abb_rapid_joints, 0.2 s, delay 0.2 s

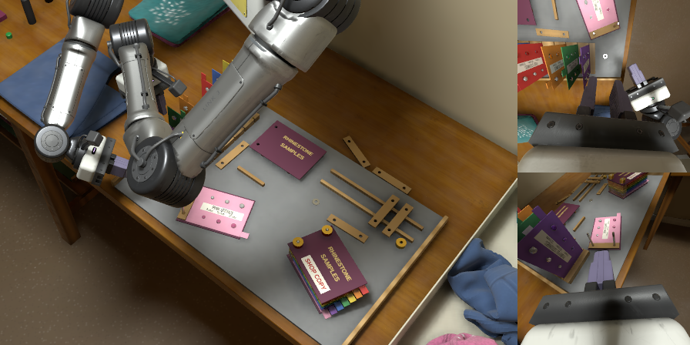R joints 29 14 -64 61 103 -86 66, 322 -8 949, -72 59 -37, 63 77 0, 0. L joints 51 6 -100 112 54 -105 31, 239 -36 1070, -1 23 -97, 98 18 3, 24. Torso joints 626. Base. Camera 547 898 2185, -30 -50 -81, -86 52 0
T_ROB_R: MoveAbsJ [28.7,14.4,-64.4,61.4,102.9,-86.4,66.2], vmax, fine, tool0;
T_ROB_R: g_MoveTo 0.0;
T_ROB_L: MoveAbsJ [50.5,5.6,-100.4,112.4,53.5,-105.4,30.9], vmax, fine, tool0;
T_ROB_L: g_MoveTo 23.9;
Set_torso [625.8];
Set_base [0.0,0.0,0.0];

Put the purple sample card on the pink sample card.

T_ROB_R: MoveAbsJ [28.7,14.3,-64.4,61.1,102.9,-86.4,66.0], vmax, fine, tool0;
T_ROB_L: MoveAbsJ [51.4,-2.3,-108.9,105.0,56.1,-98.6,45.6], vmax, fine, tool0;
Set_torso [626.9];
Set_base [-0.1,0.0,0.0];
